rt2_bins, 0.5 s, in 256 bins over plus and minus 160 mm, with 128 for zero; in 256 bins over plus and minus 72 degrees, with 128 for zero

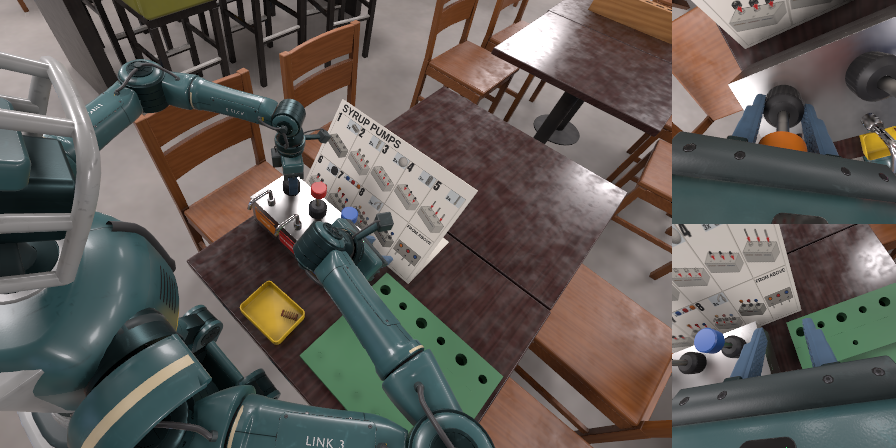R 470 -217 243, 69 -13 -71, -18 -98 0, 44. L 521 97 140, 1 0 -100, -57 -82 0, 43. Base. Camera 122 -376 850, 45 35 -82, 69 -72 7

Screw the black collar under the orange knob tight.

0 128 128 128 128 128 128 153 128 128 128 128 128 128 126 128 128 128
